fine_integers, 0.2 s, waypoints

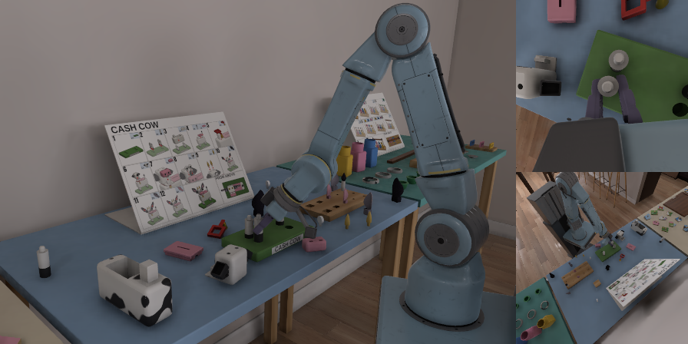R 469 -5 63, 63 6 -78, 9 -100 0, 19. Base. Camera 191 893 461, 29 -92 -27, -95 -31 2
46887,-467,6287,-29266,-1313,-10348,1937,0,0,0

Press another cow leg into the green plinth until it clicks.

46885,-458,6114,-29271,-1312,-10343,999,-1,-5,-1
